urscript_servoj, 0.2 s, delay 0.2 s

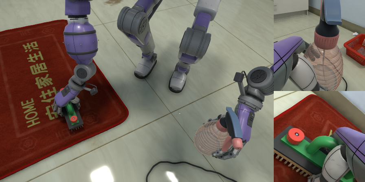R joints 61 23 -76 42 -25 -38 131, 441 -279 29, -1 0 -100, 82 -57 0, 46, tips 16 11 124, 21 72 125, 4 72 125, -13 72 121. L joints 64 68 -92 103 122 43 1, 415 269 243, 29 -53 -80, -87 -49 1, 81, tips 15 -1 124, 21 -96 125, 4 -97 125, -12 -91 122. Torso joints 5. Base. Camera 761 123 775, -59 -20 -78, -42 90 9
servoj([1.0733, 0.4081, -1.3251, 0.7315, -0.4378, -0.6706, 2.2786]) # right
rq_move(133) # right
set_thumb([0.016, 0.011, 0.124]) # right
set_index([0.021, 0.072, 0.125]) # right
set_middle([0.004, 0.072, 0.125]) # right
set_ring([-0.013, 0.072, 0.121]) # right
servoj([1.1172, 1.1902, -1.6143, 1.7964, 2.1284, 0.7520, 0.0153]) # left
rq_move(41) # left
set_thumb([0.015, -0.001, 0.124]) # left
set_index([0.021, -0.096, 0.125]) # left
set_middle([0.004, -0.097, 0.125]) # left
set_ring([-0.012, -0.091, 0.122]) # left
set_torso([0.005])
set_base([0.000, 0.000, 0.0000])

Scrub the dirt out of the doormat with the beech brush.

servoj([0.9165, 0.4131, -1.3743, 0.9603, -0.5299, -0.9192, 2.3684]) # right
rq_move(172) # right
set_thumb([0.017, 0.055, 0.111]) # right
set_index([0.020, 0.046, 0.117]) # right
set_middle([0.005, 0.059, 0.121]) # right
set_ring([-0.013, 0.066, 0.120]) # right
servoj([1.1172, 1.1920, -1.6143, 1.7991, 2.1291, 0.7525, 0.0140]) # left
rq_move(80) # left
set_thumb([0.017, -0.045, 0.117]) # left
set_index([0.020, -0.067, 0.125]) # left
set_middle([0.004, -0.082, 0.124]) # left
set_ring([-0.012, -0.087, 0.123]) # left
set_torso([0.004])
